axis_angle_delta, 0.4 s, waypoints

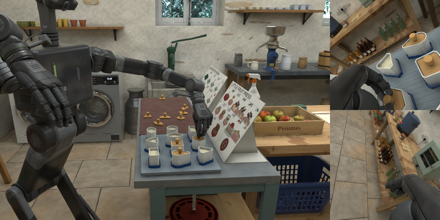R 371 -361 362, 0 0 -100, 100 0 0, 96, tips 15 -12 123, 21 106 124, 4 106 125, -13 107 122, -28 104 102. L 525 294 95, 1 -2 -100, -68 73 -3, 9, tips 14 -33 124, 24 -58 125, 6 -57 125, -10 -43 56, -22 -42 51. Base. Camera 902 -796 587, -43 85 -32, 89 45 0

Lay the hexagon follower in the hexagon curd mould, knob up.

right position: 0.0 0.0 0.0; rotation: -0.32 -0.95 0.01 0.1
left position: -0.1 0.1 -0.1; gripper: 1.3; thumb: 0.0 0.1 0.0; index: 0.0 -0.3 0.0; middle: 0.0 -0.2 0.0; ring: 0.0 0.1 0.0; little: 0.0 0.0 0.0
base: 0.0 0.0 0.0
